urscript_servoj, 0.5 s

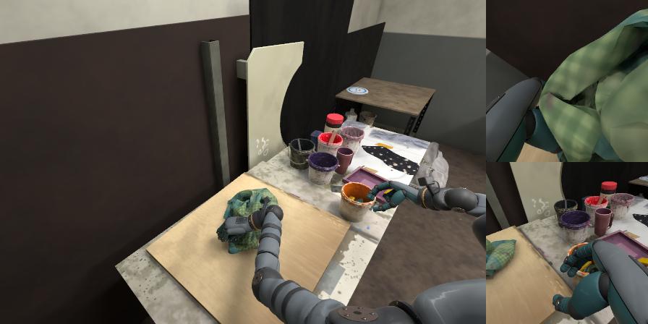R joints 73 63 -78 117 -128 41 -92, 498 -103 219, 14 63 -76, 99 -14 6, 35, tips 15 22 124, 23 72 125, 6 72 125, -10 40 66, -21 39 59. L joints 43 25 -37 60 -16 -98 88, 519 397 46, -7 36 -93, -21 -92 -34, 21, tips 15 -29 125, 24 -65 125, 6 -64 125, -10 -40 66, -22 -39 60. Torso joints 650. Camera -48 347 803, 81 -2 -58, -5 -100 -3
servoj([1.2760, 1.0975, -1.3637, 2.0502, -2.2283, 0.7211, -1.6038]) # right
rq_move(161) # right
set_thumb([0.015, 0.022, 0.124]) # right
set_index([0.023, 0.072, 0.125]) # right
set_middle([0.006, 0.072, 0.125]) # right
set_ring([-0.010, 0.040, 0.066]) # right
set_little([-0.021, 0.039, 0.059]) # right
servoj([0.7529, 0.4340, -0.6521, 1.0387, -0.2728, -1.7031, 1.5339]) # left
rq_move(199) # left
set_thumb([0.015, -0.029, 0.125]) # left
set_index([0.024, -0.065, 0.125]) # left
set_middle([0.006, -0.064, 0.125]) # left
set_ring([-0.010, -0.040, 0.066]) # left
set_little([-0.022, -0.039, 0.060]) # left
set_torso([0.650])

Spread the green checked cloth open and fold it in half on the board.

servoj([1.2757, 1.0973, -1.3638, 2.0497, -2.2292, 0.7205, -1.6037]) # right
set_middle([0.006, 0.073, 0.125]) # right
servoj([0.7393, 0.4425, -0.6749, 1.0559, -0.2960, -1.7273, 1.5182]) # left
set_middle([0.006, -0.065, 0.125]) # left
set_ring([-0.010, -0.040, 0.067]) # left
set_little([-0.021, -0.039, 0.059]) # left
